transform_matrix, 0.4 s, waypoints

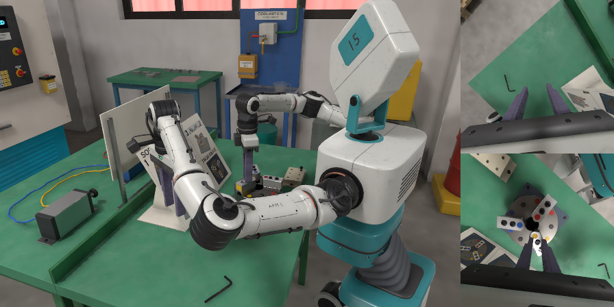R 402 107 138, 0 0 -100, -76 65 0, 22. L 379 441 198, 0 0 -100, 99 -16 0, 50. Base. Camera -234 885 697, 61 -67 -42, -74 -67 -2
right matrix: -0.645 -0.764 -0.002 0.402 -0.764 0.645 -0.002 0.107 0.003 0.000 -1.000 0.138; gripper: 0.022
left matrix: 0.159 0.987 0.000 0.379 0.987 -0.159 -0.001 0.441 -0.001 0.000 -1.000 0.198; gripper: 0.050
base: 0.000 0.000 0.000

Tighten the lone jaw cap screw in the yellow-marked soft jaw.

right matrix: -0.648 -0.762 -0.002 0.402 -0.762 0.648 -0.003 0.106 0.003 0.000 -1.000 0.138; gripper: 0.000
left matrix: 0.160 0.987 0.002 0.380 0.987 -0.160 0.001 0.440 0.001 0.002 -1.000 0.198
